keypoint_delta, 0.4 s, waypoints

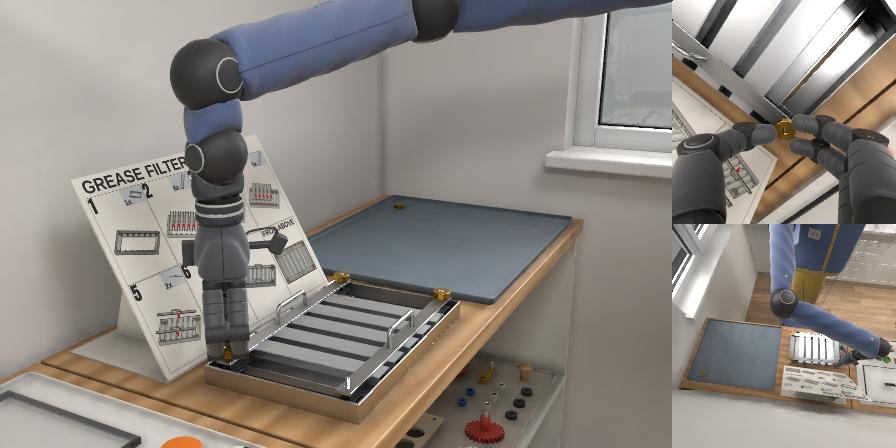R -150 439 927, 0 100 1, 18 1 -98, 15, tips 0 -20 159, 15 18 161, -15 17 160. Base. Camera 488, 0 28 96, 100 1 0

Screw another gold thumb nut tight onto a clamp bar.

R501499500516500481480500517t500506496i500493496m500495497 B500500500
